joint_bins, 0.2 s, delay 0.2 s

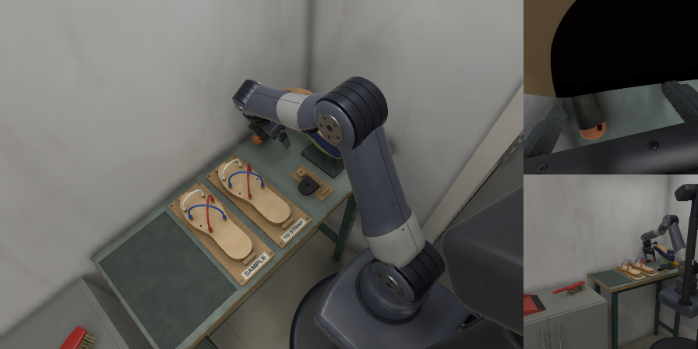R joints 5 40 75 -22 62 97, 573 -116 49, 5 -34 -94, -100 1 -5, 110. Torso joints 427. Base. Camera 56 363 884, 43 -35 -83, -70 -71 -7

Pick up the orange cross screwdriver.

129 129 127 128 127 128 255 128 128 128 128
